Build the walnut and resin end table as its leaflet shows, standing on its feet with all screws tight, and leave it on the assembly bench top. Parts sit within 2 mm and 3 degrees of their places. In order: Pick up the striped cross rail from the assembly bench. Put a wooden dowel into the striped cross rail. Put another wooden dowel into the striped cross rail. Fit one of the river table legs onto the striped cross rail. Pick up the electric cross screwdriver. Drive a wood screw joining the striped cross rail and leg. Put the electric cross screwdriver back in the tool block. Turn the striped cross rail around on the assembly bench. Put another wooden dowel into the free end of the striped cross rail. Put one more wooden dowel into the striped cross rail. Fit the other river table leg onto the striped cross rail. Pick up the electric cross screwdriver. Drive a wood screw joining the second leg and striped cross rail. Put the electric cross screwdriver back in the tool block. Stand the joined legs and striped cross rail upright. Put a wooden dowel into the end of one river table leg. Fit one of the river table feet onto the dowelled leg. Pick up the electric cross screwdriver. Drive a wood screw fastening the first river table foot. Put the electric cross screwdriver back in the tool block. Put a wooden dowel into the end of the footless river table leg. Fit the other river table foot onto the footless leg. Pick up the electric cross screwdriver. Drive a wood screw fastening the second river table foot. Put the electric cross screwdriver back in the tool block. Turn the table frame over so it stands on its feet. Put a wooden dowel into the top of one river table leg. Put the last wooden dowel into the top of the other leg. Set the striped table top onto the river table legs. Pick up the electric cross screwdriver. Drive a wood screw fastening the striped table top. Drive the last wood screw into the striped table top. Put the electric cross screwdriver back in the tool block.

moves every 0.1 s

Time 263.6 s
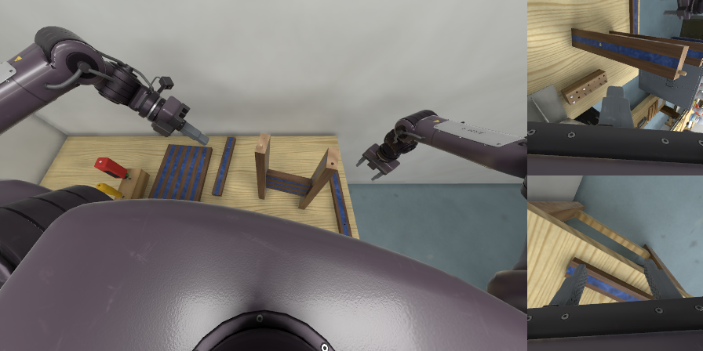C565 R609669334500600500559500419072e612555273 L460603325568571482569429483000e374551271

B499509522
B498514533
B497518543
B496522552
B496525561
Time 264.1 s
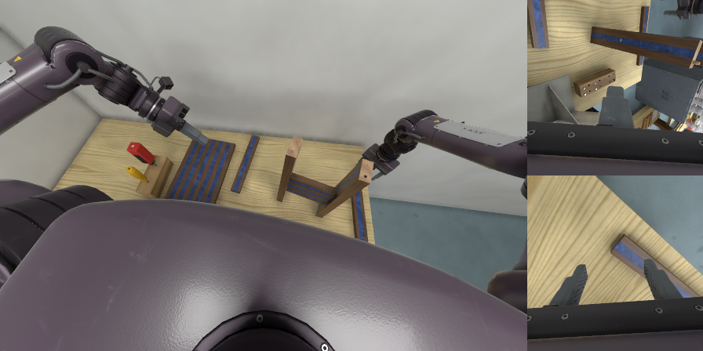C565 R609669334500600500559500419072e614555270 L460603325568571482569429483000e376551273

B495527567
B494529572
B494531575
B494531577
B494531577
